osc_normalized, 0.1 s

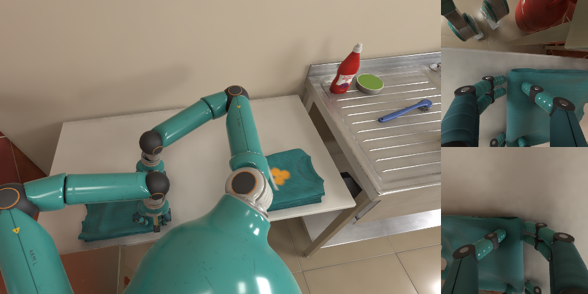R 434 -110 23, 14 20 -97, -54 -81 -24, 29, tips 0 -23 145, 12 22 146, -12 22 146. L 312 -32 22, 13 20 -97, 54 81 24, 25, tips 0 21 144, 12 -21 145, -12 -22 145. Base. Camera -64 35 842, 42 -43 -80, -72 -70 0

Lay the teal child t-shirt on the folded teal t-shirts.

[0.002, 0.002, -0.003, 0.016, 0.002, 0.001, 0.63, 0.000, 0.012, 0.004, 0.000, -0.018, 0.004, 0.000, -0.018, 0.004, 0.002, 0.002, -0.006, 0.021, -0.003, -0.001, 0.64, 0.000, 0.000, 0.000, 0.000, 0.000, 0.000, 0.000, 0.000, 0.000, 0.000, 0.000, 0.000]
